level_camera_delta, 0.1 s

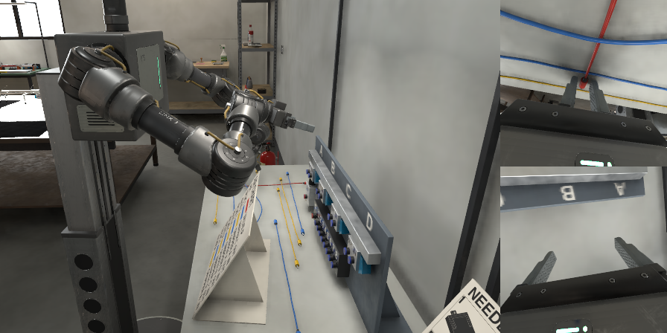R 155 299 1128, 86 36 36, -38 0 92, 110. L -102 716 1603, -52 86 -2, 4 0 -100, 24. Base. Camera 731, 0 37 93, 100 0 0

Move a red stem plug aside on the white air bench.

R500500500500500500500 L500500500500501500476
